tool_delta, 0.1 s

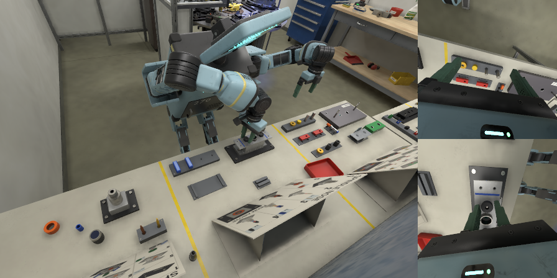R 223 639 612, 0 100 0, -68 0 73, 31. L 552 573 905, -1 100 -1, 88 1 48, 110. Base. Camera 734, 6 73 68, 100 -8 0

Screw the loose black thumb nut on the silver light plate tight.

R500500500500500488500 L500500500 B500500500
